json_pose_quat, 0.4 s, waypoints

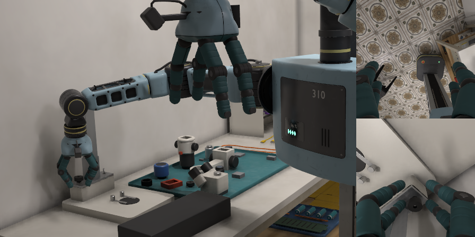R 431 -598 86, -2 -14 -99, 97 -26 2, 31, tips 18 -24 131, 19 24 131, -19 24 131, -19 -24 131. L 494 237 430, 0 0 -100, 0 -100 0, 112, tips 19 66 131, 19 -66 131, -19 -66 131, -19 66 131. Base. Camera 887 901 567, -45 -87 -20, -88 47 -5
{"right": {"position": [0.431, -0.598, 0.086], "rotation": [0.049, 0.791, 0.607, -0.051], "gripper": 0.031, "thumb": [0.018, -0.024, 0.131], "index": [0.019, 0.024, 0.131], "middle": [-0.019, 0.024, 0.131], "ring": [-0.019, -0.024, 0.131]}, "left": {"position": [0.494, 0.237, 0.430], "rotation": [0.000, -1.000, 0.000, 0.001], "gripper": 0.112, "thumb": [0.019, 0.066, 0.131], "index": [0.019, -0.066, 0.131], "middle": [-0.019, -0.066, 0.131], "ring": [-0.019, 0.066, 0.131]}, "base": [0.000, 0.000, 0.000]}

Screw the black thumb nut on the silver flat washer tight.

{"right": {"position": [0.431, -0.598, 0.087], "rotation": [0.042, 0.796, 0.601, -0.058], "gripper": 0.020, "thumb": [0.018, -0.018, 0.131], "index": [0.019, 0.018, 0.131], "middle": [-0.019, 0.016, 0.131], "ring": [-0.019, -0.016, 0.131]}, "left": {"position": [0.495, 0.237, 0.430]}}
